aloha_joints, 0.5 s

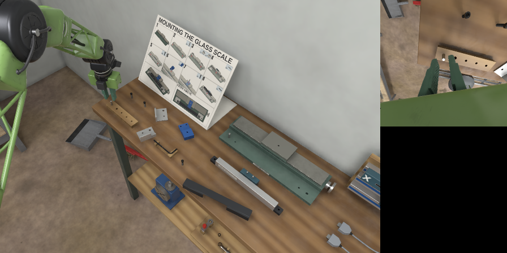R joints -10 56 83 0 42 6, 981 171 929, 0 0 -100, 8 -100 0, 23. Torso joints 755. Base. Camera 255 -418 1851, 59 20 -78, 32 -95 0
[-0.183, 0.974, 1.442, 0.002, 0.726, 0.098, 0.22, 0.755, 0.000, 0.000, 0.000]

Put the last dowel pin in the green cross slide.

[-0.183, 0.988, 1.441, 0.001, 0.712, 0.098, 0.22, 0.755, 0.000, 0.000, 0.000]
